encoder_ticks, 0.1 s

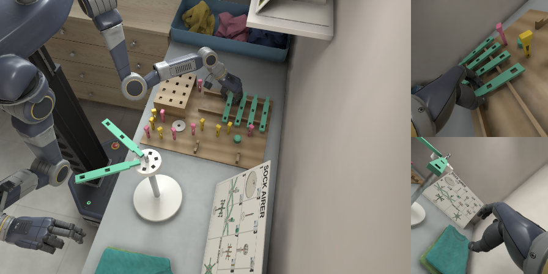R joints 105 18 -10 109 85 -108 -65, 255 -475 1046, 59 -2 -81, 79 21 57, 70, tips 15 4 125, 24 89 126, 6 89 125, -10 40 66, -21 39 60. L joints -39 39 80 83 -14 -62 -44, 551 261 822, -1 1 -100, -100 -1 1, 16, tips 15 -29 124, 23 -60 125, 6 -60 125, -10 -42 57, -22 -42 51. Torso joints 627. Base. Camera 623 -575 1893, -10 50 -86, 97 25 3
3247,2250,1931,3287,3014,818,1306,70,15,4,125,24,89,126,6,89,125,-10,40,66,-21,39,60,1604,2487,2958,2987,1893,1342,1544,16,15,-29,124,23,-60,125,6,-60,125,-10,-42,57,-22,-42,51,627,0,0,2048

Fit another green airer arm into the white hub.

3247,2251,1931,3287,3014,818,1307,71,15,4,125,24,89,126,6,89,125,-10,41,66,-21,39,60,1613,2462,2913,2997,1910,1324,1578,2,19,-62,111,21,-43,118,5,-45,118,-10,-42,57,-21,-42,51,627,0,0,2048
